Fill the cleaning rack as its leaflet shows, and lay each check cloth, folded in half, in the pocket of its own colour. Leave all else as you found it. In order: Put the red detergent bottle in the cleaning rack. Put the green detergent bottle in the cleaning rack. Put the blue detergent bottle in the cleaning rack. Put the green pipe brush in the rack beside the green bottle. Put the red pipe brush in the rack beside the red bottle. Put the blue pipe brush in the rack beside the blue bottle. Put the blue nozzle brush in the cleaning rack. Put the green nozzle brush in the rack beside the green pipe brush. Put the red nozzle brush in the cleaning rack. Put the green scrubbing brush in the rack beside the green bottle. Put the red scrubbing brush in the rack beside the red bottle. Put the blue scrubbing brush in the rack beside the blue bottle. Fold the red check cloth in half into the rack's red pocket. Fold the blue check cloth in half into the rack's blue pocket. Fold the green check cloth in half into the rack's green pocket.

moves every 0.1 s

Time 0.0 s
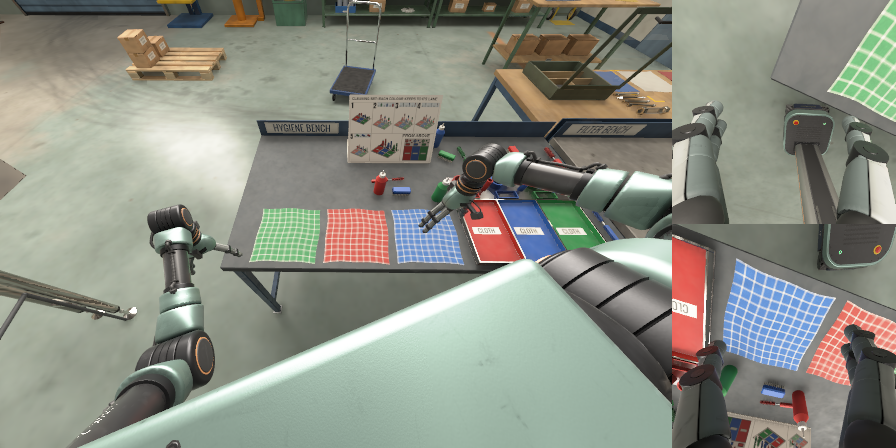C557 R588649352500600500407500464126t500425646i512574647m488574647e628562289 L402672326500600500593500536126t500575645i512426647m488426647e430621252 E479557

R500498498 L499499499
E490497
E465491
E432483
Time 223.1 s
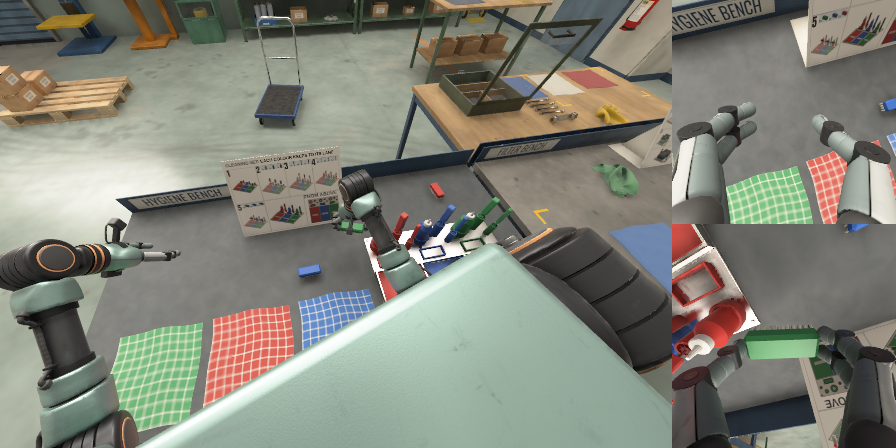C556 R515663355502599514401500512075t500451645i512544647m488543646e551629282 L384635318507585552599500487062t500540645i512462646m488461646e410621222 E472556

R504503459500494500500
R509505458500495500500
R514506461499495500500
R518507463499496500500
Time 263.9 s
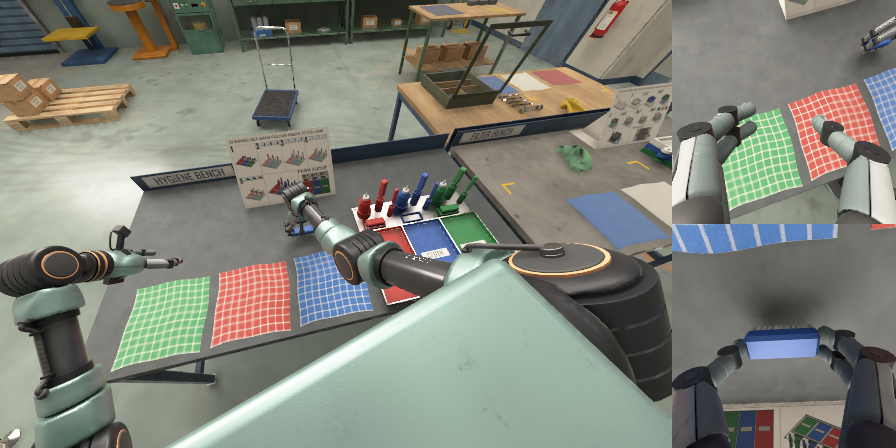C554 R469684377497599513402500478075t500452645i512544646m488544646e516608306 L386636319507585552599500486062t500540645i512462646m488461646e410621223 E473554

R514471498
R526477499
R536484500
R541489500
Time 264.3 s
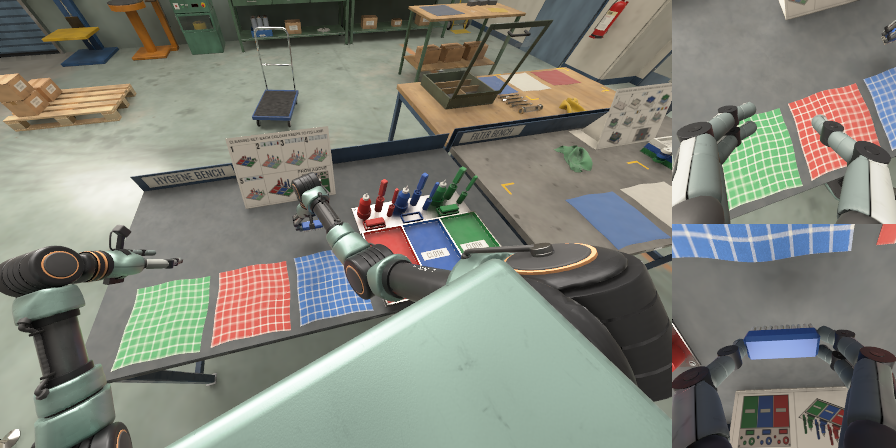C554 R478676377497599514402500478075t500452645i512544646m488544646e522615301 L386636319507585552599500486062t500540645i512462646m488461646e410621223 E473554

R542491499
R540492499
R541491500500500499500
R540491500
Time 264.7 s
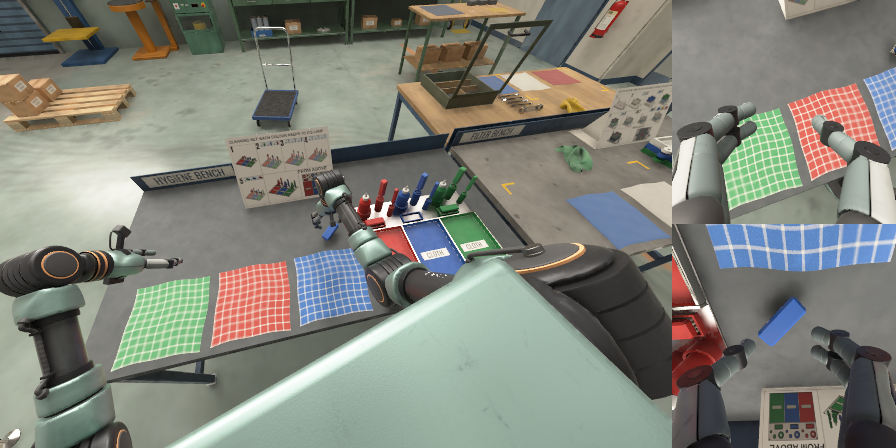C554 R497672377497599514403500478058t500461645i512536646m488537646e534621299 L386636319507585552599500486062t500540645i512462646m488461646e410621223 E473554

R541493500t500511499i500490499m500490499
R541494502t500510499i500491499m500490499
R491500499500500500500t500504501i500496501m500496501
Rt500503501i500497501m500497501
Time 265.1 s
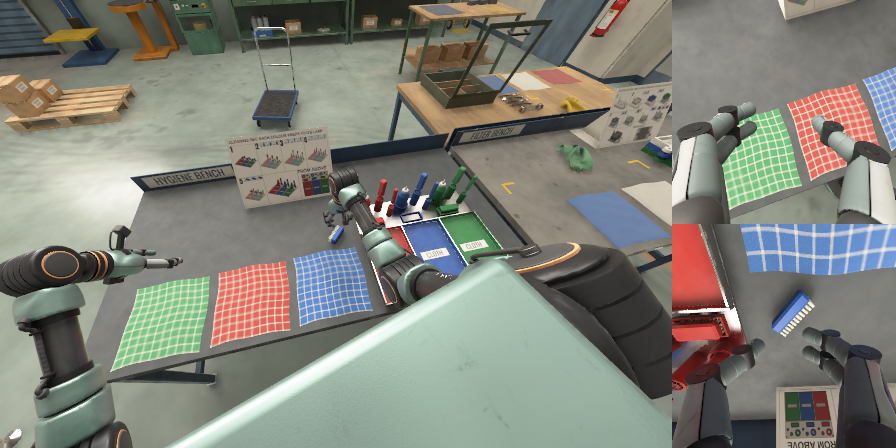C554 R501671377496599513403499478042t500470645i512529646m488529646e540622298 L385636319507585552599500486062t500540645i512462646m488461646e408621223 E473554

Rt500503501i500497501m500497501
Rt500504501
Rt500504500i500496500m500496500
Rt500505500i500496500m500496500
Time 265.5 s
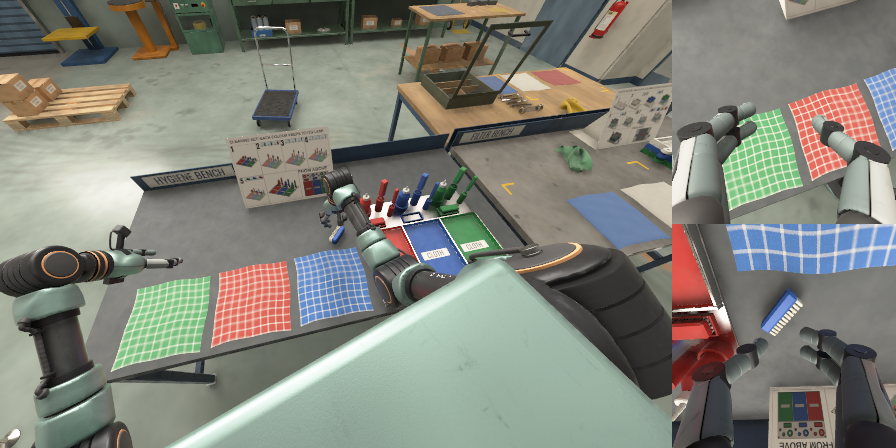C554 R501671377498599514402501478033t500474645i512525646m488525646e538622298 L386636319507585552599500486062t500540645i512462646m488461646e410621223 E473554

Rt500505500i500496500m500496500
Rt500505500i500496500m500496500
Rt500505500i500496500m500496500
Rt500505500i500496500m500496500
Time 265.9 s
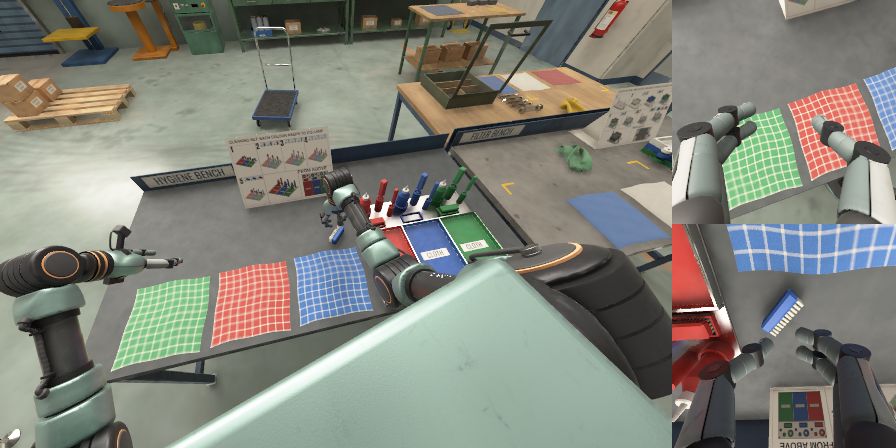C554 R501671377497599514402501478023t500480645i512520646m488520646e538622298 L386636319507585552599500486062t500540645i512462646m488461646e410621223 E473554

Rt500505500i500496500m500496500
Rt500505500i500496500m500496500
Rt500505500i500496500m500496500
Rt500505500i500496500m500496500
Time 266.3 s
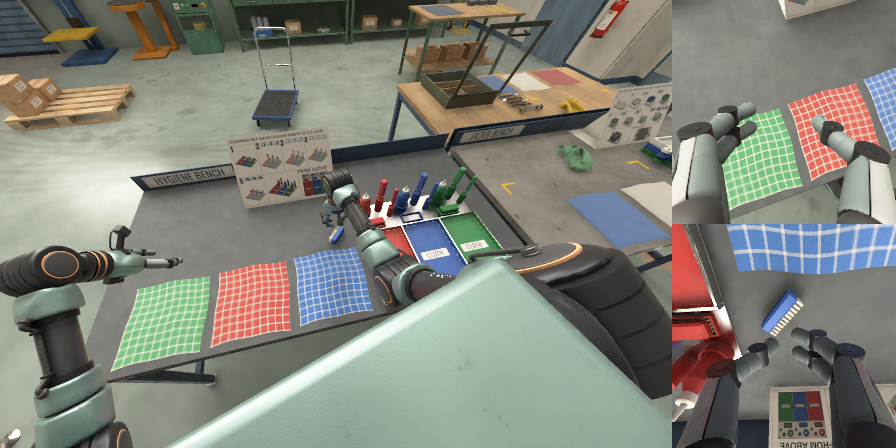C554 R501671377497599514402500478012t500486645i512515646m488516646e538622298 L386636319507585552599500486062t500540645i512462646m488461646e410621223 E473554

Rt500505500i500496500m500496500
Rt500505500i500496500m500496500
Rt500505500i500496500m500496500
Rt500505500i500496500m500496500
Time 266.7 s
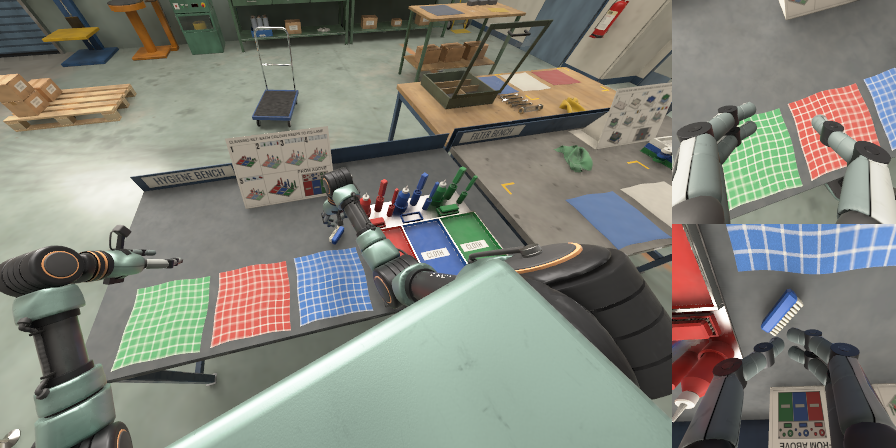C554 R501671377497599514402500478001t500493645i512511646m488511646e538622298 L386636319507585552599500486062t500540645i512462646m488461646e410621223 E473554

R501499499500501501500t500489500i500507500m500507500
R501499499500504502500t500479500i500517500m500516500
R502500499500507504500t500472500i500524500m500524500
R503500499500510505500t500472500i500527500m500527500
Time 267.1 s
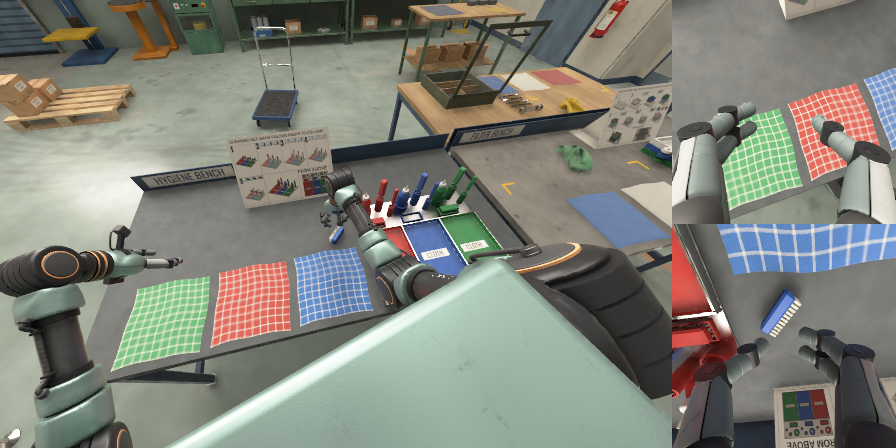C554 R501672377494599514401496485041t500470646i512528647m488528647e539622298 L386636319507585552599500486062t500540645i512462646m488461646e410621223 E473554

R504500498500513507500t500472500i500528500m500528500
R504500498500514508500t500476500i500525500m500524500
R504501498500514508500
R503500498500515508500
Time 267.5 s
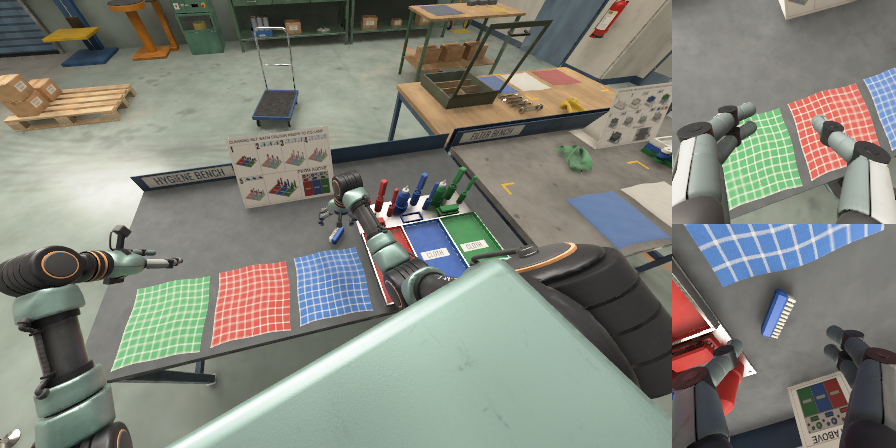C554 R502672377486598516401485506095t500443646i512556647m488555647e544624297 L386636319507585552599500486062t500540645i512462646m488461646e410621223 E473554

R503501497499515508500
R503500498499515508500
R503501498498515508500m500501500
R503500498498515508500
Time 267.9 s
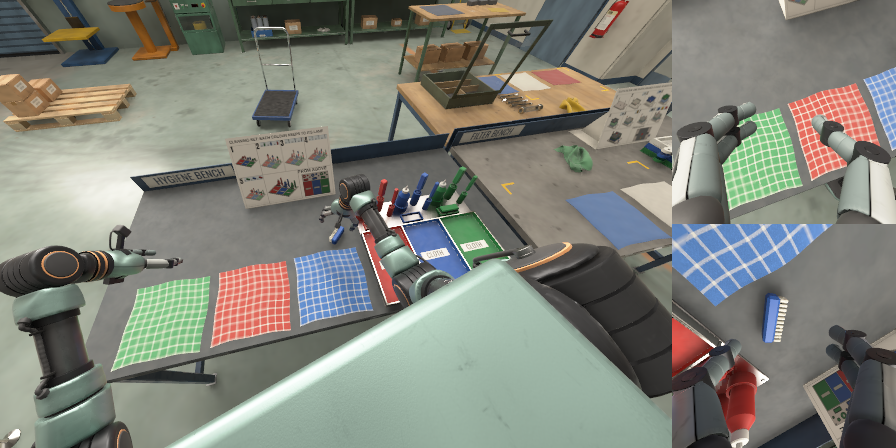C554 R503673376479596517407475528097t500442646i512557647m488556647e549625295 L386636319507585552599500486062t500540645i512462646m488461646e410621223 E473554

R504500498498515508500
R503501498498515508500
R503501498498514509500
R503501498497514509500
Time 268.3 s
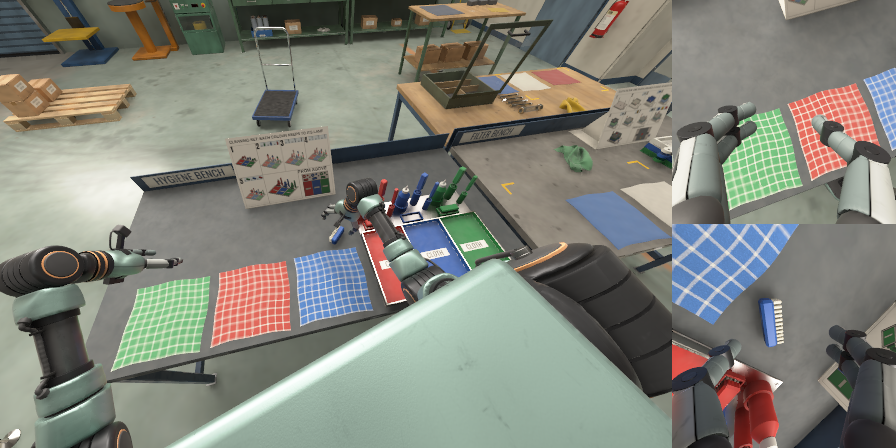C554 R504673376471594520420465548098t500442646i512557647m488557647e554626293 L386636319507585552599500486062t500540645i512462646m488461646e410621223 E473554

R503501498496514508500
R503500498497514508500
R503501498497515508500
R503500498496515508500
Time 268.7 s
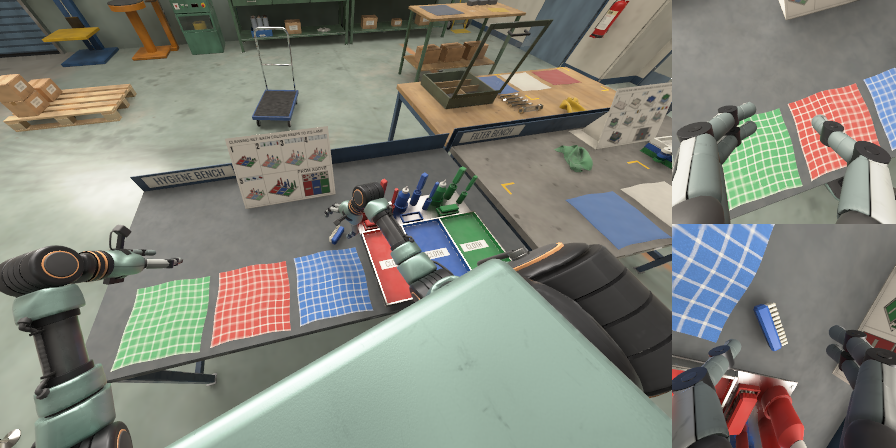C554 R505674376465591522436460566098t500442646i512557647m488557647e559626291 L386636319507585552599500486062t500540645i512462646m488461646e410621223 E473554

R503501498496514509500
R503502498496514509500
R503503498495514509500
R503503498495514508500
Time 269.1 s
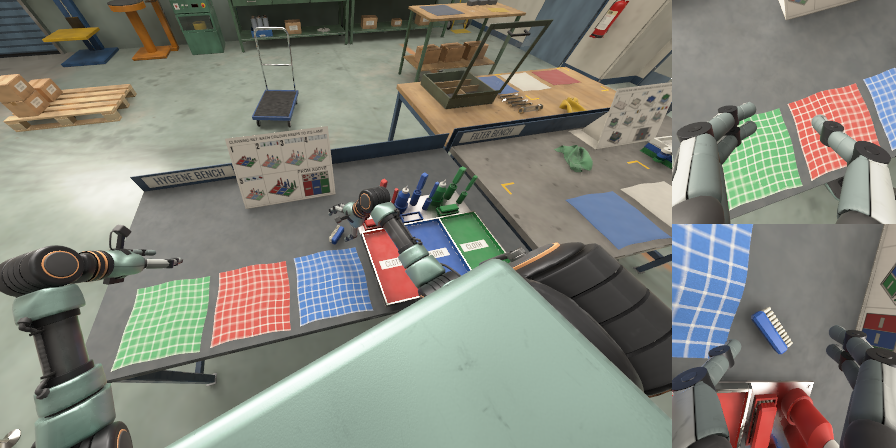C554 R506675375458588523457458580098t500442646i512557647m488557647e564626290 L386636319507585552599500486062t500540645i512462646m488461646e410621223 E473554

R503503498495514508500
R503503498495514509500
R503503498495513509500
R503503498495513508500
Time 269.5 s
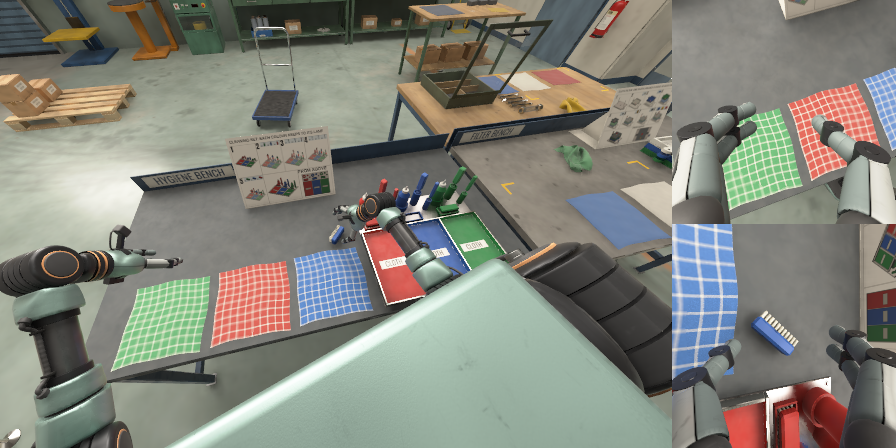C554 R507676375452584526480461590098t500442646i512557647m488557647e568626288 L386636319507585552599500486062t500540645i512462646m488461646e410621223 E473554

R502503497495513508500
R502503497494513509500
R503502498494514509500
R503503498494514509500
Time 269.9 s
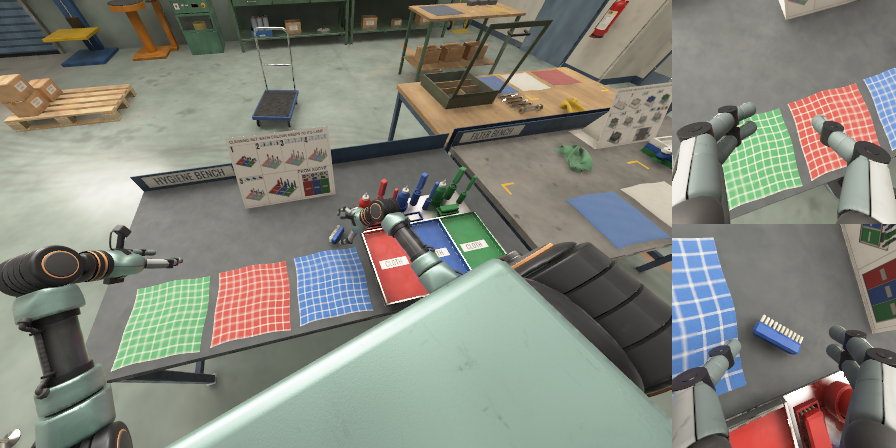C554 R507678374448581528500467594098t500442646i512557647m488557647e571626286 L386636319507585552599500486062t500540645i512462646m488461646e410621223 E473554

R502503498494513509500
R503503498493513509500
R503503498493513509500
R502502498493513509500
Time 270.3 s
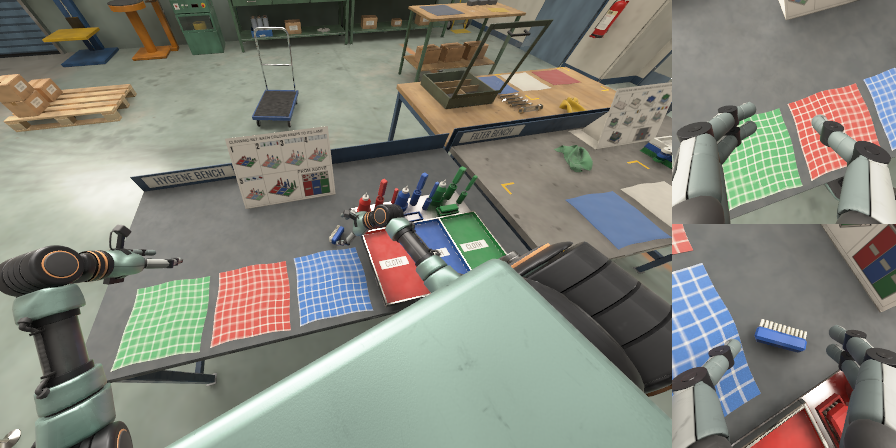C554 R508680374443576531525480595098t500442646i512557647m488557647e574626284 L385636319507585552599500486062t500540645i512462646m488461646e410621223 E473554

R502502498493512508500
R503503498493512508500
R502503498494512508500
R502502498494511508500
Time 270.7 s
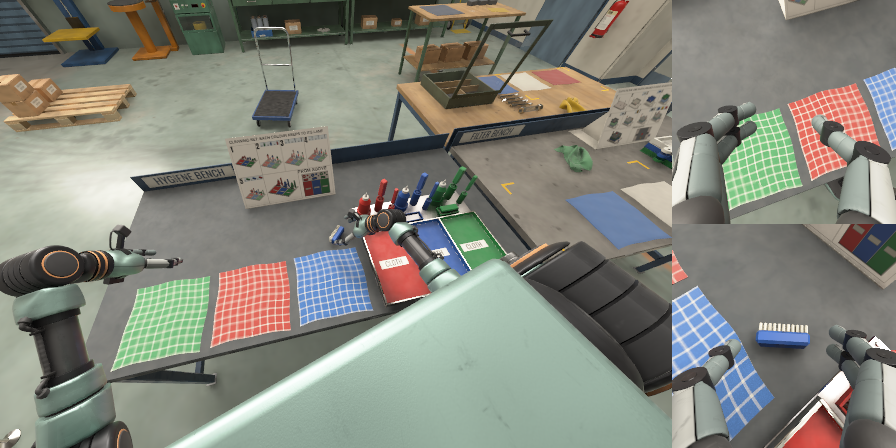C554 R509681374440572534543493590098t500442646i512557647m488557647e576626282 L385636319507585552599500486062t500540645i512462646m488461646e410621223 E473554

R501501498495508506500
R502501498497505504500
R501500499498504503500
hold
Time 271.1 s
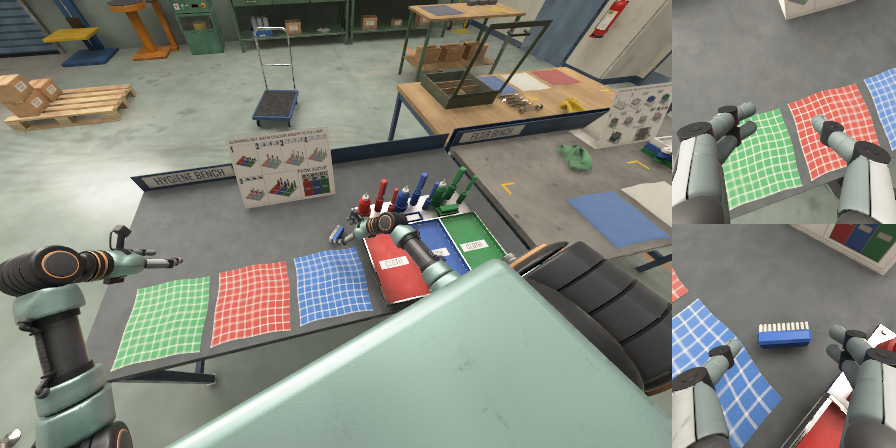C554 R509682373439571535550500586098t500442646i512557647m488557647e577626281 L385636319507585552599500486062t500540645i512462646m488461646e410621223 E473554

R500499499
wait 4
R499499500
hold
hold
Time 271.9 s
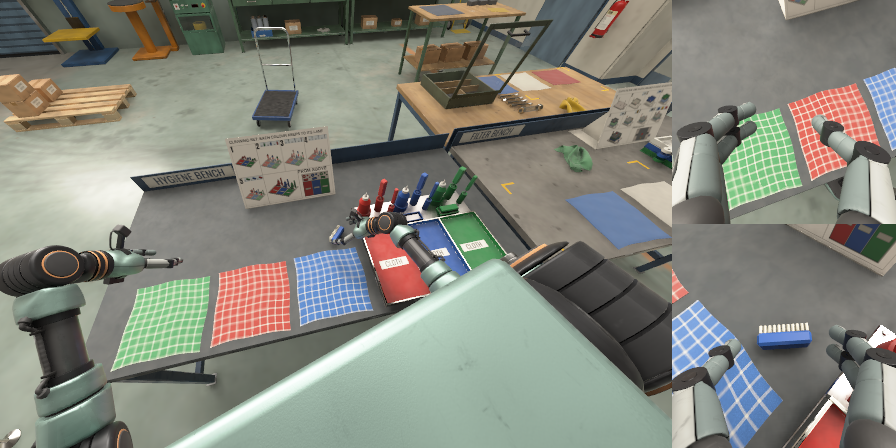C554 R509682374439570536550500586098t500442646i512557647m488557647e576626281 L385636319507585552599500486062t500540645i512462646m488461646e410621223 E473554

hold
R498506501
R495512503
R493515504
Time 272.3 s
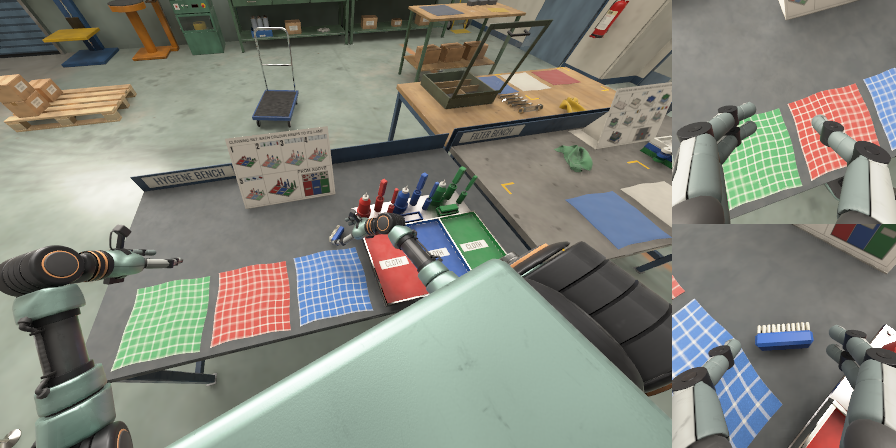C554 R508684374439571535550500586098t500442646i512557647m488557647e574626282 L385636319507585552599500486062t500540645i512462646m488461646e410621223 E473554

R493515505
R493515504
R494513504
R497508501
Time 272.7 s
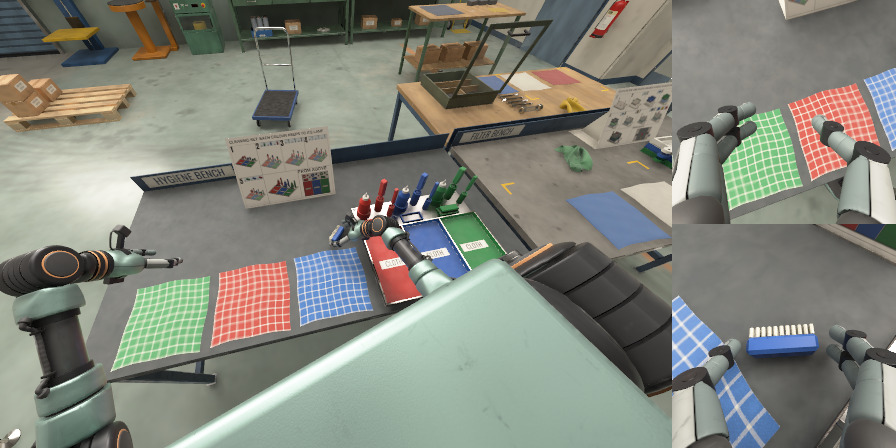C554 R505691376439571535550500586098t500442646i512557647m488557647e568627284 L386636319507585552599500486062t500540645i512462646m488461646e410621223 E473554

hold
hold
R501499499
Rt500504500i500496500m500497500
Rt500505500i500495500m500496500
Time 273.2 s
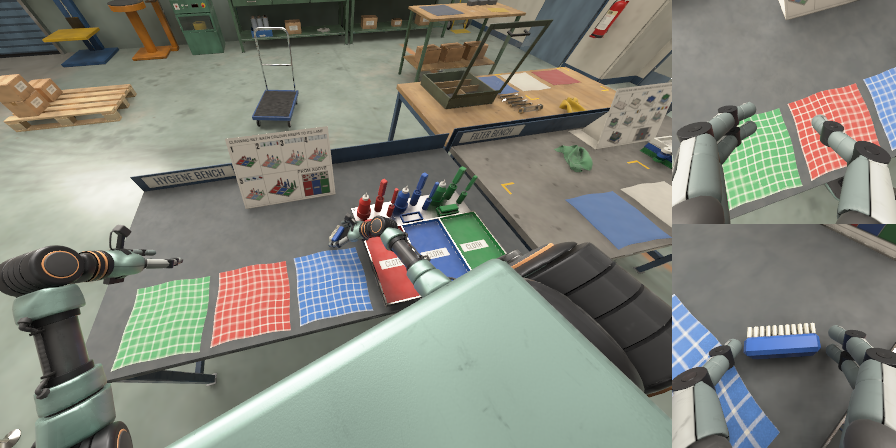C554 R504692377439571536550500586094t500444646i512555647m488555647e567627284 L386636319507585552599500486062t500540645i512462646m488461646e410621223 E473554

Ri500495500m500496500
Ri500495500m500496500
Rt500502500i500495500m500495500
Ri500495500
Rt500503500i500495500m500495500
Rt500503500i500495500m500495500
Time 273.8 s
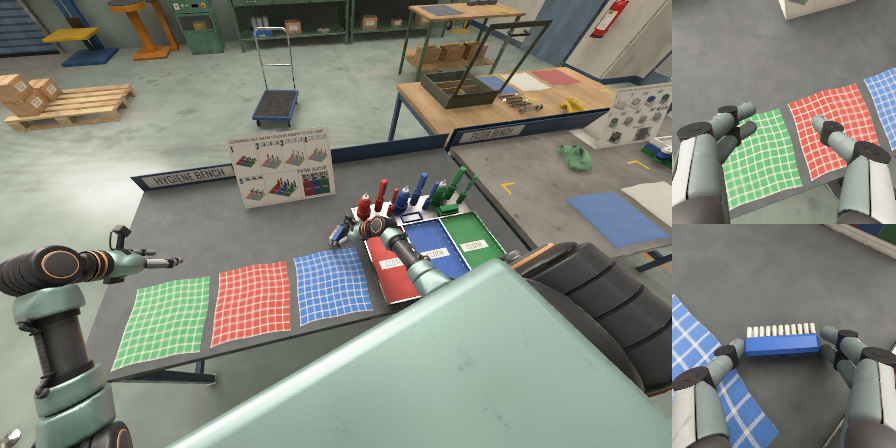C554 R504692377439571536550500586083t500448646i512547647m488548647e567627284 L386636319507585552599500486062t500540645i512462646m488461646e410621223 E473554

Rt500503500i500495500m500495500
Rt500504500i500495500m500495500
Rt500499500i500499500m500495500
Rt500502500i500498500m500499500
Rt500507500i500495500m500496500
Rt500512500i500492500m500494500
Rt500513499i500491499m500492499
Rt500513499i500490499m500490499
hold
R500498499
